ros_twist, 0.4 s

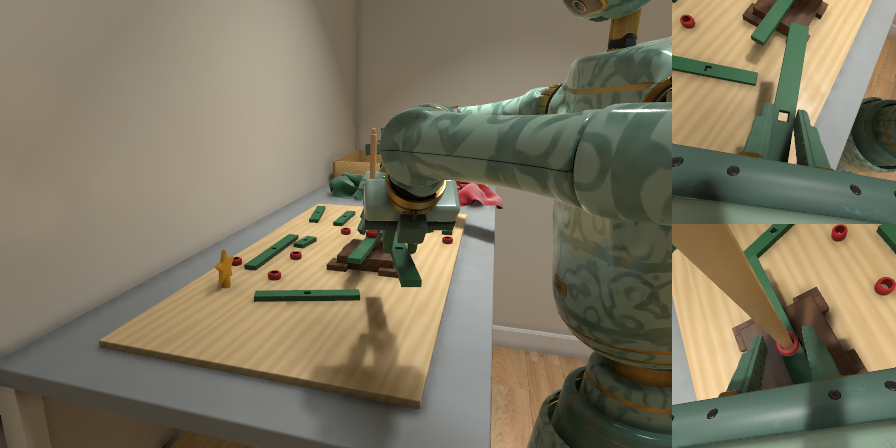R 487 -90 80, 29 62 -73, 90 -44 -1, 39. L 441 170 135, 9 -67 -74, -99 -12 -1, 23. Base. Camera 456 823 341, 11 -96 -26, -99 -12 0

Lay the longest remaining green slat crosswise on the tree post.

right_twist: {linear: {x: 0.000, y: -0.002, z: 0.002}, angular: {x: 0.00, y: 0.00, z: 0.00}}
right_gripper: {position: 0.040}
left_twist: {linear: {x: -0.016, y: -0.113, z: 0.160}, angular: {x: 0.01, y: 0.01, z: 0.66}}
left_gripper: {position: 0.000}
cmd_vel: {linear: {x: 0.000, y: 0.000}, angular: {z: 0.000}}
